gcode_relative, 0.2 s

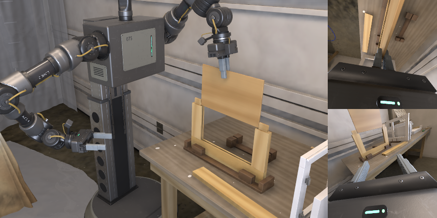R 284 -353 137, 82 58 0, 58 -82 0, 80. L 596 -15 385, 21 -4 -98, 18 98 0, 6. Camera 1178 -1018 731, -61 69 -39, 75 66 -2

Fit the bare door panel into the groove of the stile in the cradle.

T2 G91 G1 X-0.1 Y0.5 Z-2.8 A0.0 B0.0 C0.0 S0.1
